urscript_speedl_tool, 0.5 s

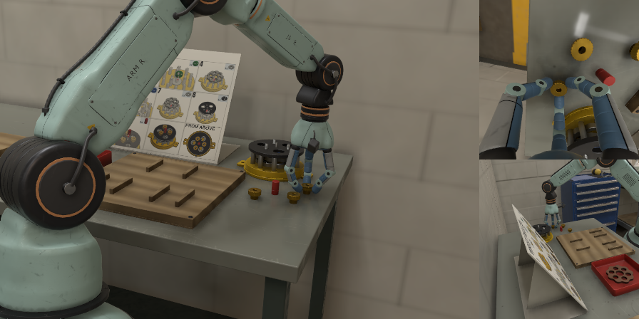R 172 388 1048, 0 100 0, -80 0 60, 25, tips 0 -21 147, 18 10 147, -18 11 147. Base. Camera 409, 2 31 95, 100 -6 0

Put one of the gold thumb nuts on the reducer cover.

speedl(in_tool([-0.003, 0.002, -0.071, 0.00, 0.00, 0.00]), a=5)
rq_move(241)
set_thumb([0.000, 0.018, -0.010])
set_index([-0.024, -0.013, -0.014])
set_middle([0.025, -0.015, -0.015])
set_base([0.000, 0.000, 0.000])
